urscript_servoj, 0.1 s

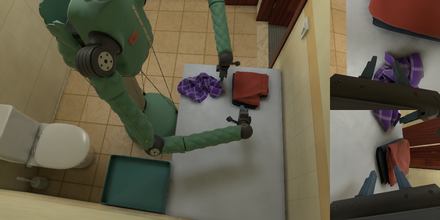R joints 27 21 -39 79 86 -73 10, 740 -9 83, -16 80 -57, -12 56 82, 45. L joints 42 49 -82 111 50 -75 -103, 564 210 55, 0 0 -100, 20 -98 0, 41. Torso joints 946. Base. Camera 645 -664 1547, -23 33 -92, 94 33 -11
servoj([0.4687, 0.3674, -0.6890, 1.3713, 1.5023, -1.2797, 0.1685]) # right
rq_move(151) # right
servoj([0.7365, 0.8620, -1.4286, 1.9446, 0.8742, -1.3124, -1.8051]) # left
rq_move(160) # left
set_torso([0.946])
set_base([0.000, 0.000, 0.0000])

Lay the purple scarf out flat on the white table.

servoj([0.7333, 0.8562, -1.4300, 1.9373, 0.8698, -1.3093, -1.8029]) # left
set_base([0.000, 0.000, 0.0004])
